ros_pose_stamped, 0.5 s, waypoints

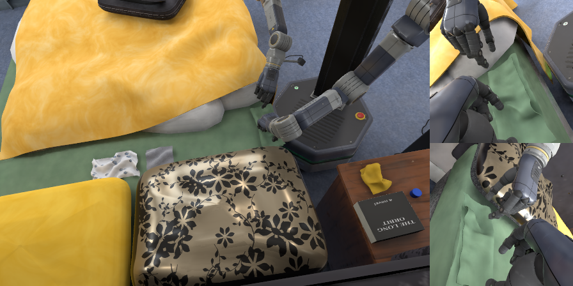R 317 -162 73, 30 -14 -94, 88 43 22, 26, tips 15 19 125, 15 75 126, 6 43 74, -10 40 66, -21 39 60. L 424 -63 56, 4 -4 -100, 60 80 -1, 28, tips 15 -17 124, 15 -77 125, 6 -43 74, -10 -40 66, -22 -39 60. Camera 955 196 1013, -33 -38 -86, -60 79 -12
right_pose: {position: {x: 0.3172, y: -0.1620, z: 0.0730}, orientation: {x: 0.534, y: 0.828, z: 0.022, w: 0.168}}
right_gripper: {position: 0.0255}
right_thumb: {thumb_x: 0.0147, thumb_y: 0.0188, thumb_z: 0.1249}
right_index: {index_x: 0.0149, index_y: 0.0752, index_z: 0.1257}
right_middle: {middle_x: 0.0064, middle_y: 0.0433, middle_z: 0.0740}
right_ring: {ring_x: -0.0098, ring_y: 0.0402, ring_z: 0.0657}
right_little: {little_x: -0.0209, little_y: 0.0388, little_z: 0.0597}
left_pose: {position: {x: 0.4241, y: -0.0631, z: 0.0561}, orientation: {x: 0.316, y: 0.948, z: -0.014, w: 0.024}}
left_gripper: {position: 0.0283}
left_thumb: {thumb_x: 0.0148, thumb_y: -0.0168, thumb_z: 0.1244}
left_index: {index_x: 0.0149, index_y: -0.0768, index_z: 0.1255}
left_middle: {middle_x: 0.0064, middle_y: -0.0434, middle_z: 0.0741}
left_ring: {ring_x: -0.0097, ring_y: -0.0402, ring_z: 0.0663}
left_little: {little_x: -0.0216, little_y: -0.0392, little_z: 0.0599}

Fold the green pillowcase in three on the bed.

right_pose: {position: {x: 0.3334, y: -0.1537, z: 0.0356}, orientation: {x: 0.495, y: 0.867, z: -0.010, w: 0.055}}
right_gripper: {position: 0.0268}
right_thumb: {thumb_x: 0.0148, thumb_y: 0.0178, thumb_z: 0.1249}
right_index: {index_x: 0.0143, index_y: 0.0761, index_z: 0.1257}
right_middle: {middle_x: 0.0064, middle_y: 0.0436, middle_z: 0.0738}
right_ring: {ring_x: -0.0099, ring_y: 0.0402, ring_z: 0.0652}
right_little: {little_x: -0.0207, little_y: 0.0387, little_z: 0.0597}
left_pose: {position: {x: 0.4252, y: -0.0645, z: 0.0385}, orientation: {x: 0.316, y: 0.947, z: -0.023, w: 0.046}}
left_gripper: {position: 0.0275}
left_thumb: {thumb_x: 0.0148, thumb_y: -0.0174, thumb_z: 0.1244}
left_index: {index_x: 0.0149, index_y: -0.0762, index_z: 0.1255}
left_middle: {middle_x: 0.0064, middle_y: -0.0440, middle_z: 0.0742}
left_ring: {ring_x: -0.0098, ring_y: -0.0402, ring_z: 0.0665}
left_little: {little_x: -0.0213, little_y: -0.0397, little_z: 0.0595}
